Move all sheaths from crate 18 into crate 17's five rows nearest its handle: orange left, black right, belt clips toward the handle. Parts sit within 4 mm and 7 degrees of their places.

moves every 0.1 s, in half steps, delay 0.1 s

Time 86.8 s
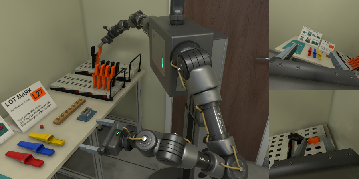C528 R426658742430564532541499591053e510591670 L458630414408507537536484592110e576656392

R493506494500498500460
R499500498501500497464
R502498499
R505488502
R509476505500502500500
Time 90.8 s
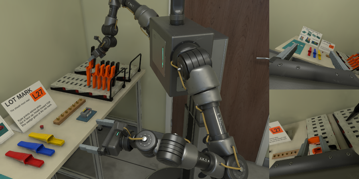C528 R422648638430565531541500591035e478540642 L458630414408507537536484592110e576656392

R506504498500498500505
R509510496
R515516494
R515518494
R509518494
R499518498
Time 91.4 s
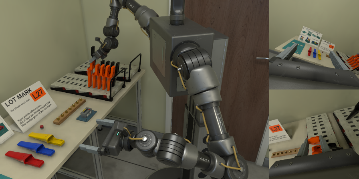C528 R425652637430565531540500592035e479544645 L458630414408507537536484592110e576656392

R493524503
R491532504
R491532506
R494526502
R496514501
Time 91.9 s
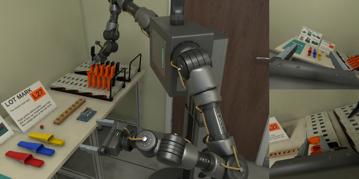C528 R424658638430565531540500592035e477550647 L458630414408507537536484592110e576656392

hold
R500500500501500502500
hold
hold
hold
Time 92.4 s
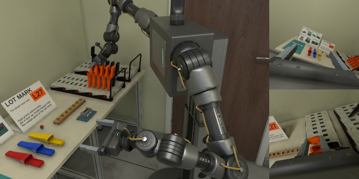C528 R423659638430565531540500592035e477553648 L458630414408507537536484592110e576656392

R500500500500500500514
hold
hold
hold
hold
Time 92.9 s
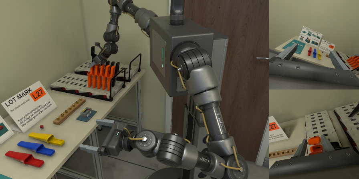C528 R423660638430565530540500592049e477553648 L458630414408507537536484592110e576656392

hold
R498486501e496484489
R497464499e501460480
R496440500e508434471
R498424501
R498426501
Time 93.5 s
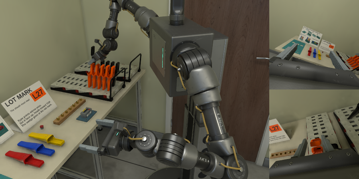C528 R423650638430565530540500592049e479542644 L458630414407507537536484592110e576656392

R498442501
R499468503
R497486503
R499498503
hold
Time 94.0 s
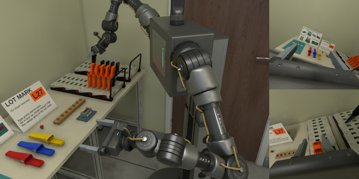C528 R422642638430565530540500592049e482534640 L458630414408507537536484592110e576656392

hold
hold
hold
B504500502
B514500506
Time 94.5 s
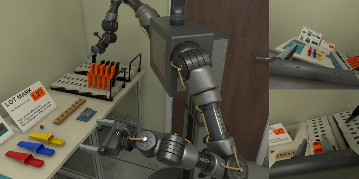C528 R423642639430565531540500592049e482534641 L458630414408507538536484592110e575656392

B530500514
B544501527
R485504495 L488506496 B555503536
R486504493 B561504538
B561504534
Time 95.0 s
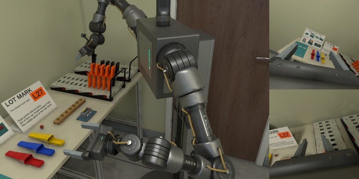C528 R393642626429565526535500594049e453534631 L441630405406507532531484594110e561656389

B555503529
B545503523
R509498505 B531503517
B516502509
hold
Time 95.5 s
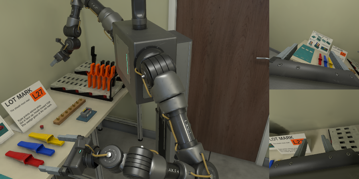C528 R365642610427565522528500596049e425534620 L429631392404507525524483596110e550656385

R510494504 L510496503
hold
hold
hold
hold
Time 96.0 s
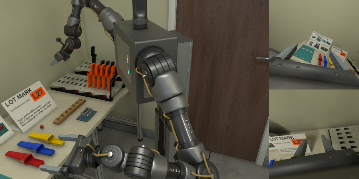C528 R367642611427565522528500596049e426534620 L430630393404507526524484596110e550656385

hold
hold
hold
hold
R506502519500502500495 B500500500
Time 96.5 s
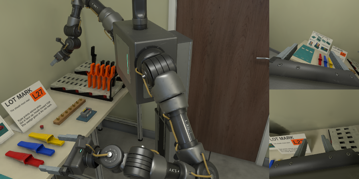C528 R367642611427565522529500596049e426534621 L430630393404507526524484596110e549656385

R515502543498506501500
R530502579497520503500
R540502605496536506495e529500523
R548504625494550507500e510492503
R550504631494556507500e495490487
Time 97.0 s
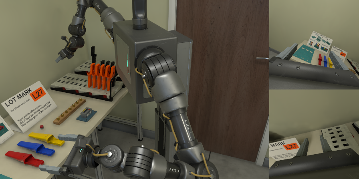C528 R373642628430564532544503590039e433535628 L430630393404507526525484596110e549656385

R551504632494560507500
R555504635495562509500
R555502637495562509500
R557504637494562507500e485510495
R556504635493564505500e487514499
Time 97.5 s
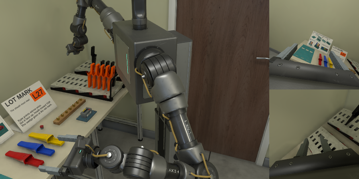C528 R385643660449562559581512557039e432534627 L430630393404507526524484596110e549656385

R558504634495564504500e490522508
R557504630495562504500e499528518
R560504633495564504500e502534525
R559506631495562504500e503542529
R560506629495564504500e502550532
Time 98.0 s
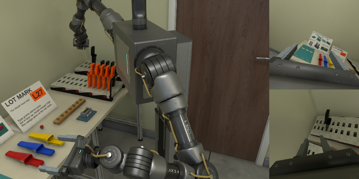C528 R401645696486565575598518503039e432542632 L430630393404507526525484596110e549656385

R557508621494560502500
R552508613496556501500
R543514597496544501500
R531520576498528501500
R518522551498514501500
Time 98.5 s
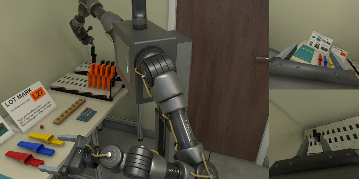C528 R411648720514568572592519465039e432554638 L430630393404507526525484596110e549656385

R509518529500506500500
R503510512
hold
R500500500
hold
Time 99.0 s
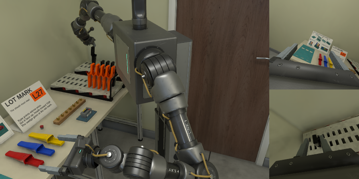C528 R413651726517568571590518461039e432563641 L430630393404507526524484596110e549656385

hold
R500516506501500502500
R501532513
R502542516
R498538516500500500461
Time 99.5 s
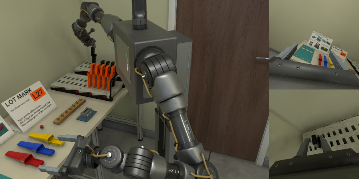C528 R413655727517568571590519460039e432566642 L430630393404507526524483596110e549656385

R499526509
R499510503
hold
hold
hold
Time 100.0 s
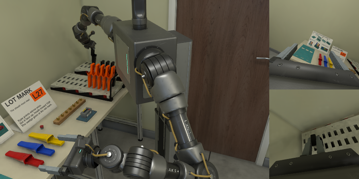C528 R413659729517568571590519460014e432572643 L430630393404507526524484596110e549656385

R502496499
R503480497
R507460495
R510440492e508442493
R513436488502498499500e508434488
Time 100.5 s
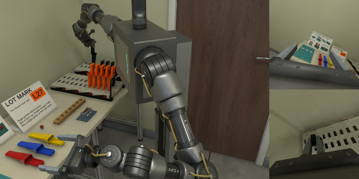C528 R414653728517568571590519461014e433565642 L430630393404507526524484596110e549656385

R511442474504488499500e514422486
R510458459506472498500e521414483
R507476443509448496500e526412479
R507488432512430493500e526422479
R506498424514418492500e528438484
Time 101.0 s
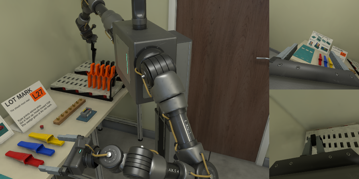C528 R416644718495563577598518492014e438545638 L429630393404507526524484596110e549656385

R505500422514414492500e539456500
R507502426513416495500e565478521
R507502432513420495500e589496540
R509504436513422495500e603518551
R509502436513420495500e589534548
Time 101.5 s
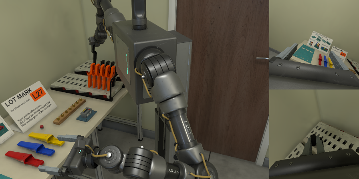C528 R418644702453557567585511551014e449539641 L429630393404507526525484596110e549656385

R508502430515416494500e560546541
R507500426517410495500
R508500423517408495500e531548529
R512504424517404493500e551534525
R516504422517402493500e568520520
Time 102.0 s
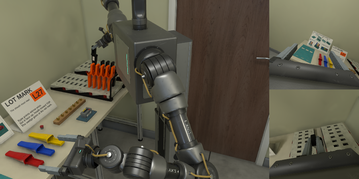C528 R421644684421555527531498595014e464548650 L429630393404507526525484596110e549656385

R521504425517404493500e562514514
R522504426517404493500e544510508
R521504429516402491500e517512506
R518504432516404491500e501506502
R518504439516410491500e478504500
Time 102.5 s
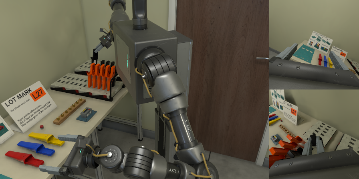C528 R427645667425559471454485587014e476551653 L430630393404507526525484596110e549656385

R518506443514416492500e462502496
R516508448512426493500
R511514457509442494500
R507520469507464497500
R505522481504482499500
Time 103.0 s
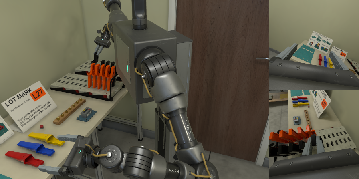C528 R430647654456567440412481544014e468552652 L430630393404507526524484596110e549656385

R503514492
hold
hold
R499500498
R499500498500500500505
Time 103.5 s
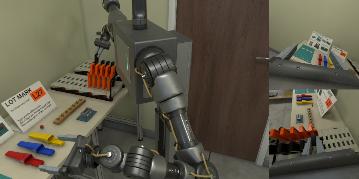C528 R431649652459568439410481540014e465553652 L430630393404507526524484596110e549656385

R501504497
R505508496
R510514492499500498500
R513518490
R510520494
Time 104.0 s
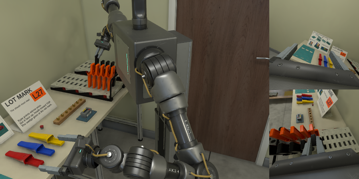C528 R432652651459568439410482540015e464554652 L430630393404507526524484596110e549656385

R502518499
R495520504
R491528504
R491532504
R493530503
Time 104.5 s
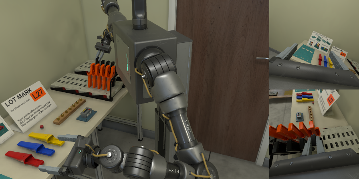C528 R431658651459568439410482540015e463560654 L430630393404507526524484596110e549656385

R496520501
hold
R500502500
R500500500
hold
R498500501500500500510
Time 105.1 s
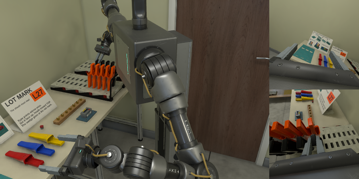C528 R431660652459568439410482540015e463562654 L430630393404507526524484596110e549656385

hold
R500500500
hold
R503496501
R506480504
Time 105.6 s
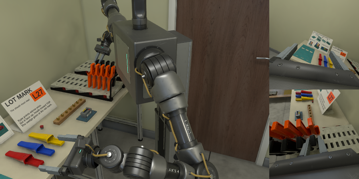C528 R431660652459568439410482540025e463562654 L430630393404507526524484596110e549656385

R515458509500500500540
R528430517500500500540
R544414523500498500540e546442490
R560408525500498500540e565440491
R571412525498500501540e582444489
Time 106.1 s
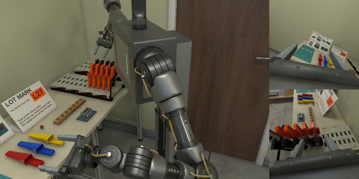C528 R438644656460568439410482539082e471551652 L429630393404507526524484596110e549656385

R568428524498500501528e579458488
R556444521e569470489
R536464514
R521476509
R510488504
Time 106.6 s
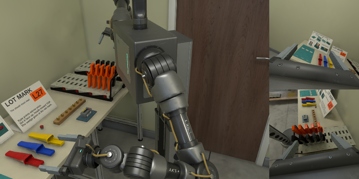C528 R450632661459568439410482539110e484544651 L430630393404507526525484596110e550656385

hold
hold
hold
hold
hold
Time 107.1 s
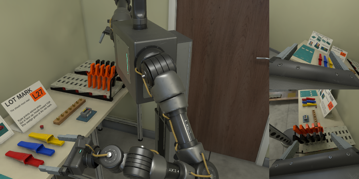C528 R451631661460568438410482539110e486543650 L430630393404507526524484596110e550656385

hold
hold
hold
hold
hold
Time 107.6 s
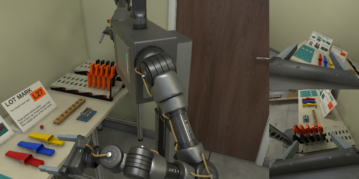C528 R451631661460568438410482539110e486543650 L430630393404507526524484596110e550656385

done
